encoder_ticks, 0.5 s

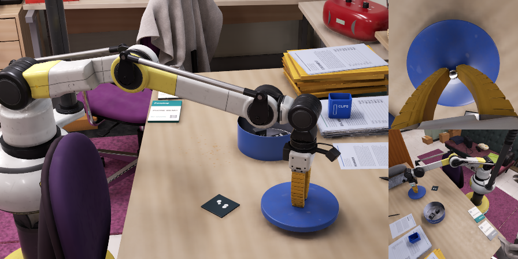R joints -20 76 100 0 90 0, 786 275 41, 0 0 -100, 34 -94 0, 14. Torso joints 5. Camera 1458 -886 1007, -58 65 -49, 76 65 -3
1820,2916,3186,2047,3072,2048,14,5

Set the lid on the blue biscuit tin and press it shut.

1795,2813,3121,2047,3071,2072,0,5
